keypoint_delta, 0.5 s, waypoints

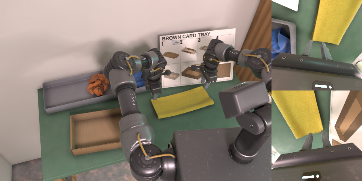R 355 1134 913, -3 100 -1, -26 0 97, 30. L 74 1132 838, 4 100 -2, 26 -3 -97, 30. Base. Camera 1203, -2 79 61, 100 2 0

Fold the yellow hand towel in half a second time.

R501498499497500493502500505 L483491491515500501512500510
